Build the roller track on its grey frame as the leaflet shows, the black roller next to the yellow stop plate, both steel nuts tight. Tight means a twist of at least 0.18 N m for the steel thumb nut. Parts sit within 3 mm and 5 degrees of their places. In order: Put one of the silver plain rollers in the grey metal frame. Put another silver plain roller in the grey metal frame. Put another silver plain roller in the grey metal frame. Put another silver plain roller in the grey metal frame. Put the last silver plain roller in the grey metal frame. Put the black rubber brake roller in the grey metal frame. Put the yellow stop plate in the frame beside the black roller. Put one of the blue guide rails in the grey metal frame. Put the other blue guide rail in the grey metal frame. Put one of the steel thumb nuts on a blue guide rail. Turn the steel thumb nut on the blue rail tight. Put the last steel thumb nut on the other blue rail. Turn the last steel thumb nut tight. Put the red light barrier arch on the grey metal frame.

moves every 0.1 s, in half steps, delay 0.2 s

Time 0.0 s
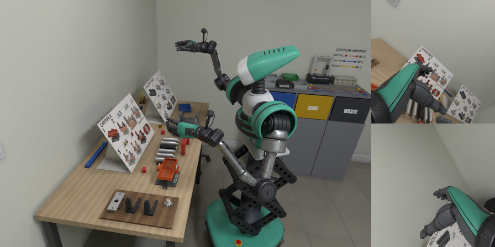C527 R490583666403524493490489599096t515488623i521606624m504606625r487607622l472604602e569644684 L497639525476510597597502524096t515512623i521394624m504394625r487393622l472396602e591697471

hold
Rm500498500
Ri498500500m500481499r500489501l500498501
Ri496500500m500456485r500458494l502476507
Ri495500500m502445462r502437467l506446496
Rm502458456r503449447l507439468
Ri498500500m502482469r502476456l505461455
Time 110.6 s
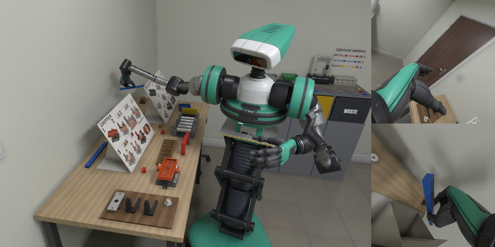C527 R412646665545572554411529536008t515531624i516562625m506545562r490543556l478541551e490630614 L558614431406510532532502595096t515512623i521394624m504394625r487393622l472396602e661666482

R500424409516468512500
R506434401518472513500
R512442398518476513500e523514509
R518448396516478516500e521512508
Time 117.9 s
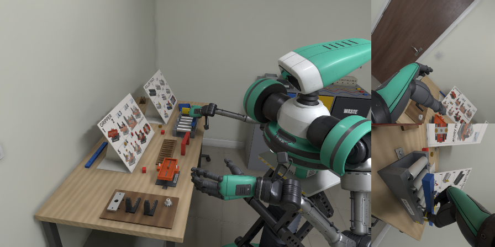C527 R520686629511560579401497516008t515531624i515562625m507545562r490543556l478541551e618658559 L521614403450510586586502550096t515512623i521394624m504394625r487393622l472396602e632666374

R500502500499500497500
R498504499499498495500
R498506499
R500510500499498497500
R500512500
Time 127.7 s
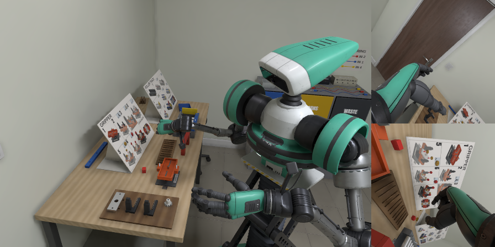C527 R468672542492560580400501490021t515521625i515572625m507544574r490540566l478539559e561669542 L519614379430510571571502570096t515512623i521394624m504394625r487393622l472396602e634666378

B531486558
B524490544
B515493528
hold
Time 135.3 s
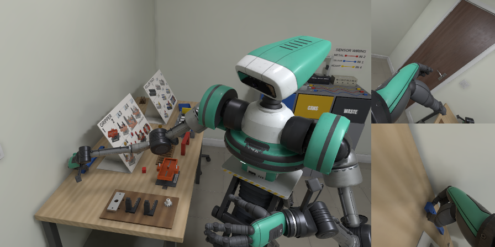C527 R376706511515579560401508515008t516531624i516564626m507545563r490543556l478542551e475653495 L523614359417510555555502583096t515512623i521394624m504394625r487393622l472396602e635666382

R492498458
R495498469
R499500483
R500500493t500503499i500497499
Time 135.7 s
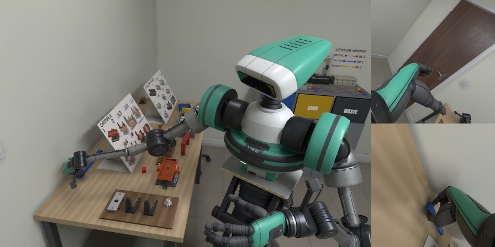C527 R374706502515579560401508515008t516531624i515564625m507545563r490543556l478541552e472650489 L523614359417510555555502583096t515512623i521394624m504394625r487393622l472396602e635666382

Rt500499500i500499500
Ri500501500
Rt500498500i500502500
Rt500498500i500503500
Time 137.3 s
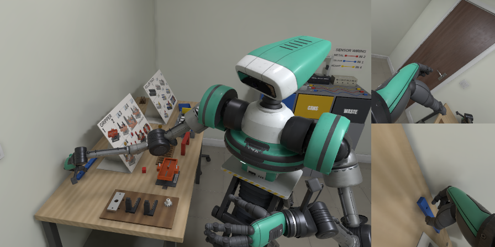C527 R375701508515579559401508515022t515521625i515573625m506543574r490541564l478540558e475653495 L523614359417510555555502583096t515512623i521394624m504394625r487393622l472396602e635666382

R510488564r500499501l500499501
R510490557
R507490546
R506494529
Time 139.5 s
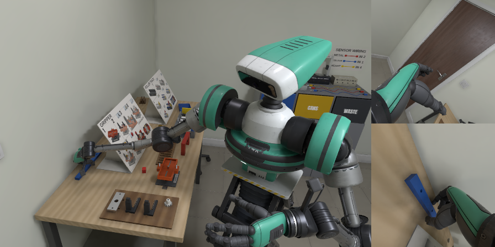C527 R378706525517579559402507518021t515521625i515572625m506543574r490540566l478539559e477654502 L523614359417510555555502583096t515512623i521394624m504394625r487393622l472396602e635666382

Rt500503499i501498500
Rt500507498i501491498m500500499r500500499l501500499
Rt501514496i503482495m500500497r500500497l501500497
Rt501518495i503479494
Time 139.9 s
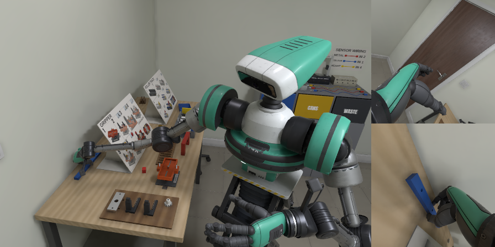C527 R378706525517579559402507518012t515529624i515569625m506543574r490540566l479539559e477654502 L523614359417510555555502583096t515512623i521394624m504394625r487393622l472396602e635666382

R503506499i503483495m500500497r500500497l501500497
Rm500500497r500500497l501500497
Rm500500497
Rm500500497r500500497l500500498
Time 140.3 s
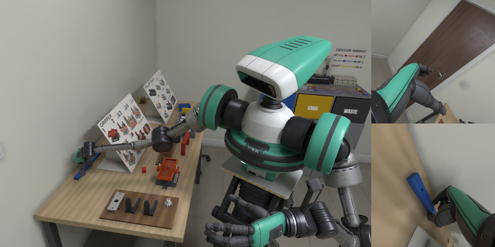C527 R378706525517579559402507518006t515533623i515564625m506544570r490540562l479539556e477654502 L523614359417510555555502583096t515512623i521394624m504394625r487393622l472396602e635666382

Rm500500497r500501497l500500498
hold
Rm500500497r500501498l500501498
R503504499
R504492498501498498500m500501498r500501498
R504476493501494498500
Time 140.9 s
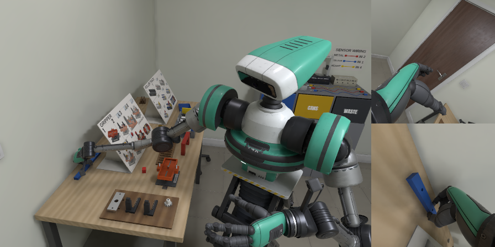C527 R378706525517579559402507518006t515533623i515564625m507544565r490541558l479540552e477654502 L523614359417510555555502583096t515512623i521394624m504394625r487393622l472396602e635666382

R506452485504486498500t502512496i502487496m500501499r499501499l500501499
R513436475505478496500t501507498i501492498m500501499r499501499
R520428463505468496500t501506499l500501500
R525428454505464496500t501508498i501491498r500501499l500501500
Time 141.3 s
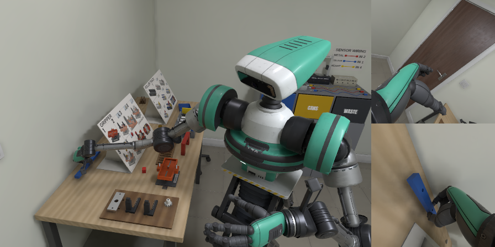C527 R379700523514577562401508512007t516532623i516564625m507545563r490542556l478541551e480657506 L522614359417510555555502583096t515512623i521394624m504394625r487393622l472396602e635666382

R531428448503460495500t501511497i501489497
R534430446501460494500t501513496i501488496
R539432446497460493500t501514496i502486496
R542438448494460494500t501516495i502485495
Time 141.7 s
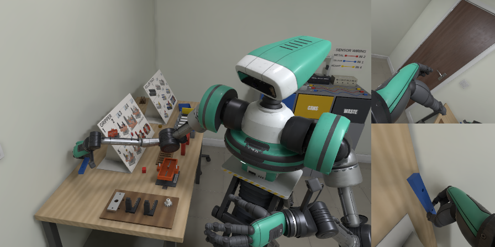C527 R383686513499576566401511486008t516532624i515564625m507545563r490543556l478542551e487661512 L523614359417510555555502583096t515512623i521394624m504394625r487393622l472396602e635666382

R543444451491460495500
R543448456491460495500
R543454458490462497500
R542458460491462499500
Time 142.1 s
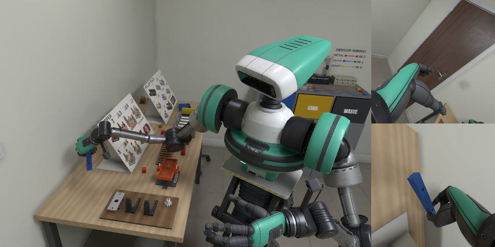C527 R391675503484578560409513459007t516532624i515564625m507545563r490543556l478542551e492663517 L523614359417510555555502583096t515512623i521394624m504394625r487393622l472396602e635666382

R544464461491460499500
R545466464489460498500
R545470464489460498500
R545474464490460501500
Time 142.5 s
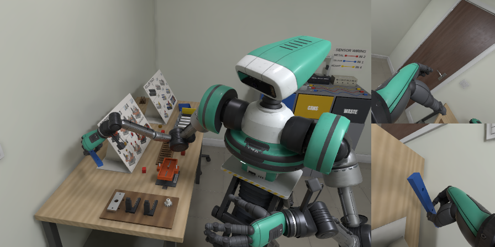C527 R399667495469581550424510436007t516532624i515564625m507545563r490543556l478542551e497665520 L523614359417510555555502583096t515512623i521394624m504394625r487393622l472396602e635666382

R547478465492460502500
R547480465492460502500
R548482466493460503500
R548486466493460503500
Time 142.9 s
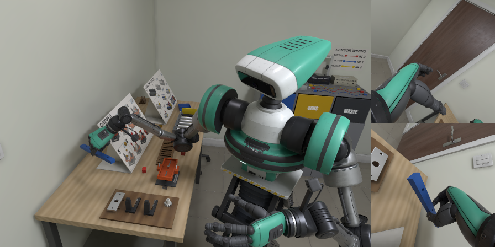C527 R408662487457583535444505417007t516532624i515564625m507545563r490543556l478542551e503667522 L523614359417510555555502583096t515512623i521394624m504394625r487393622l472396602e635666382

R548490466493460503500
R549492469493460503500
R550494467493460503500
R550494467493460503500
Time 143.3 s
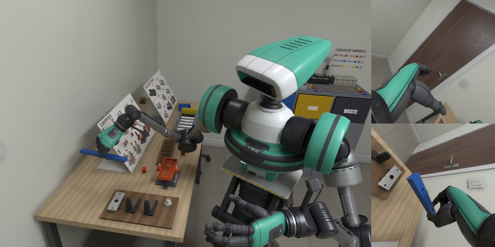C527 R418660479447583518469501405007t516532624i515564625m507545563r490543556l478542551e509668523 L523614359417510555555502583096t515512623i521394624m504394625r487393622l472396602e635666382

R550496467492460505500
R551496470494460506500
R552498468494458506500
R552500468495458504500
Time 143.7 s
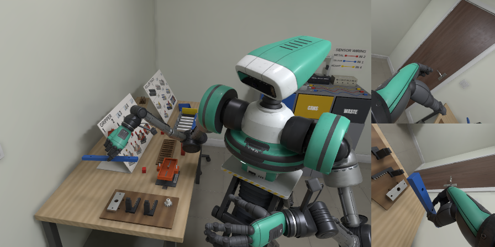C527 R428659472442581499496496400007t516532624i515564625m507545563r490543556l478542551e514670524 L523614359417510555555502583096t515512623i521394624m504394625r487393622l472396602e635666382

R551502470493460503500
R549500469492460505500
R551500470492460505500
R551502470494460506500e513506494
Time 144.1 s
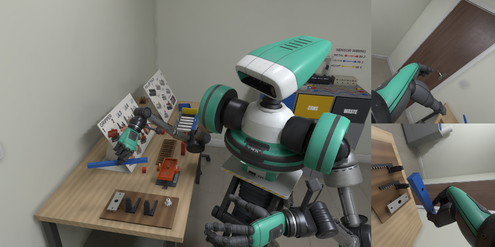C527 R438659465442579480524493403007t516532624i515564625m507545563r490543556l478542551e518670525 L523614359417510555555502583096t515512623i521394624m504394625r487393622l472396602e635666382

R550502471494460506500
R547502472492462505500
R538502476493468503500
R527502481496476502500
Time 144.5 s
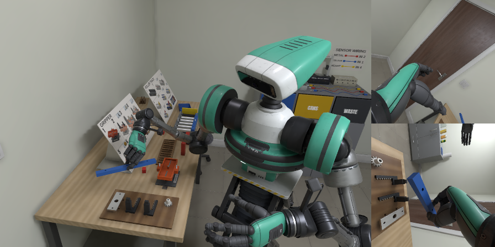C527 R449659459446575461550491414007t516532624i515564625m507545563r490543556l478542551e521671524 L523614359417510555555502583096t515512623i521394624m504394625r487393622l472396602e635666382

R515500490
hold
R503500499500498500500
R500500500
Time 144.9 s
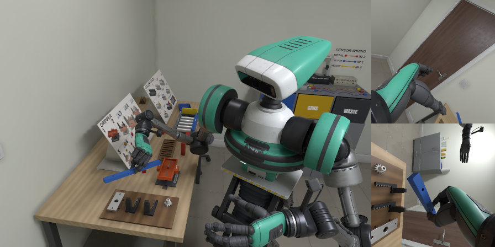C527 R454659455451573452561490422007t516532624i515564625m507545563r490543556l478542551e521671524 L523614359417510555555502583096t515512623i521394624m504394625r487393622l472396602e635666382

hold
hold
B499499498
B495495491
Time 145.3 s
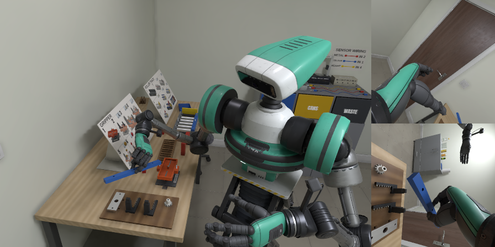C527 R454659455451573452562490422007t516532624i515564625m507545563r490543556l478542551e521671524 L523614359417510555555502583096t515512623i521394624m504394625r487393622l472396602e635666382

B488491480
B481486469
B475481458
B470477449
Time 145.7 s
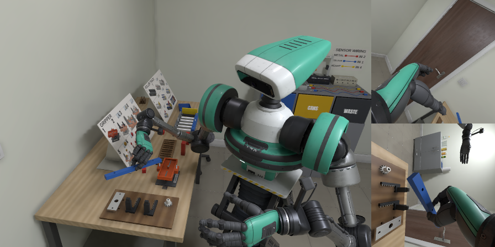C527 R453659466449573455558490419007t516532624i515564625m507545563r490543556l478542551e524671532 L518615366420510559559502581096t515512623i521394624m504394625r487393622l472396602e631666385

B465474441
B462472435
B459470431
B457469428
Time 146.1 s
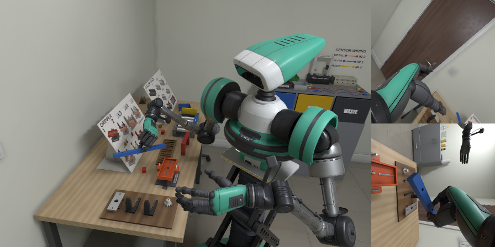C527 R457659502443573463545490411007t516532624i515564625m507545563r490543556l478542551e537671556 L504614394430510571571502570096t515512623i521394624m504394625r487393622l472396602e619666394

B455468427
B456469427
B458470431
B462472436
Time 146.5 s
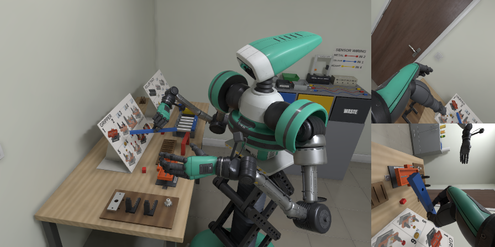C527 R469660548437573475526490404007t516532624i515564625m507545563r490543556l478542551e558671584 L494614432445510583584502555096t515512623i521394624m504394625r487393622l472396602e607666409

B466474442
B471478450
B476482459
B482486470
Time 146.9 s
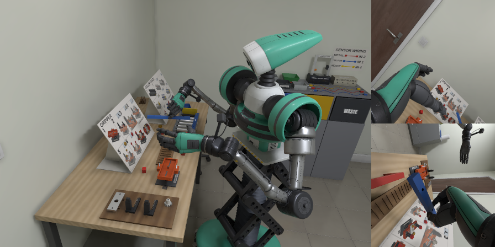C527 R486659582433573486510490401007t516532624i515564625m507545563r490543556l478542551e580671603 L492614464460510591591502540096t515512623i521394624m504394625r487393622l472396602e599666422

B489491481
B495496492
hold
hold
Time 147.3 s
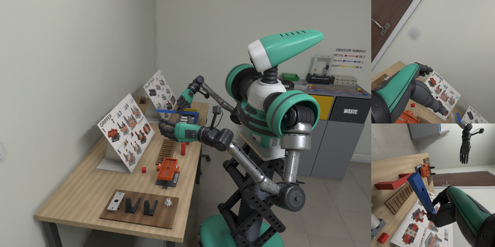C527 R494659594432573490504490401007t516532624i515564625m507545563r490543556l478542551e588671609 L493614476465510593594503535096t515512623i521394624m504394625r487393622l472396602e596666428

hold
hold
hold
R499498506500506496500
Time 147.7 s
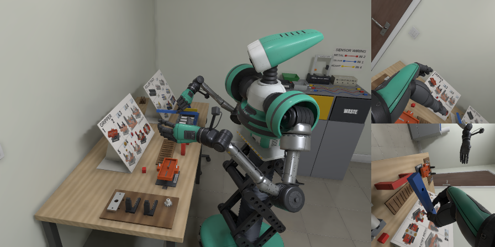C527 R494659593433573490504490401007t516532624i515564625m507545563r490543556l478542551e588671609 L492614475465510593594502535096t515512623i521394624m504394625r487393622l472396602e596666427

R495498509503514490500
R491498515505524484500
R489498522507530481500
R489498526508534479500
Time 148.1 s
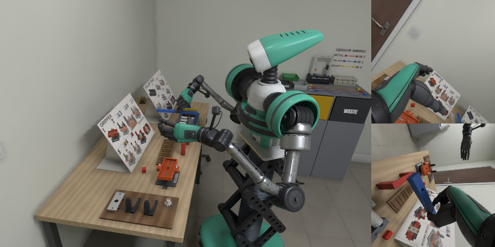C527 R493659595436577497495492400007t516532624i515564625m507545563r490543556l478542551e588670611 L492614475465510593594502535096t515512623i521394624m504394625r487393622l472396602e596666427

R488498528508534479500
R490500529509536482500
R491502527509536482500
R491504527510536483500
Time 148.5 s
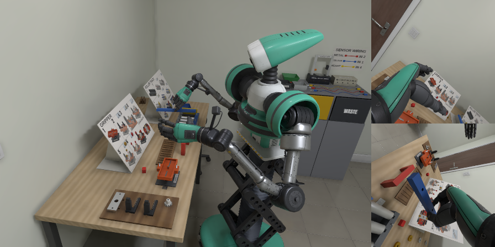C527 R491660602449585515471499404007t516532624i515564625m507545563r490543556l478542551e584668616 L492614475465510593594502535096t515512623i521394624m504394625r487393622l472396602e596666427

R491504527512536484500
R492506530511538486500
R494508529512538488500
R494510529511538490500
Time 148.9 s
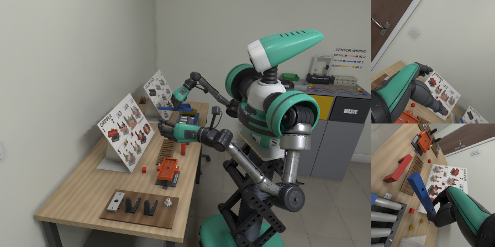C527 R490661608466588532449511415007t516532624i515564625m507545563r490543556l478542551e581665620 L492614475465510593594502535096t515512623i521394624m504394625r487393622l472396602e596666427

R497512528512538491500
R497514528511540493500
R499516530512540496500
R500518528513540498500
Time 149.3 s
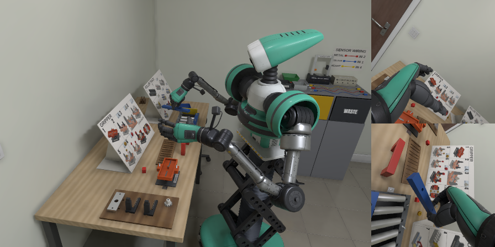C527 R489664614482587546429521433007t516532624i515564625m507545563r490543556l478542551e580663623 L492614475465510593594502535096t515512623i521394624m504394625r487393622l472396602e596666427

R501520529513540498500
R503524530511540502500
R503526530511540504500
R505528531512540507500
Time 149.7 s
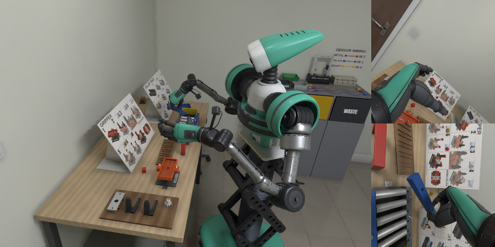C527 R490668621497583555413526457007t516532624i515564625m507545563r490543556l478542551e580663623 L492614475465510593594502535096t515512623i521394624m504394625r487393622l472396602e596666427

R506530529511538509500
R508534530509538512500
R508536530510538515500
R509540528509536517500
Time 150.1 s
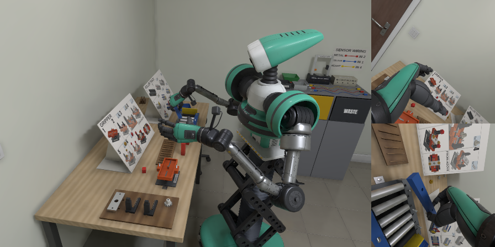C527 R491674627508579560404522484007t516532624i515564625m507545563r490543556l478542551e583664621 L492614475465510593594502535096t515512623i521394624m504394625r487393622l472396602e596666427

R510540527508534518500
R508536521507528516500
R505528515506522513500
R502516508504512509500
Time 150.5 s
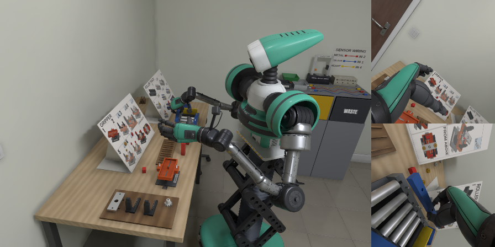C527 R493682633513578561401511508007t516532624i515564625m507545563r490543556l478542551e589667616 L492614475465510593594502535096t515512623i521394624m504394625r487393622l472396602e596666427

R501508503
hold
R500500500500500500500
hold
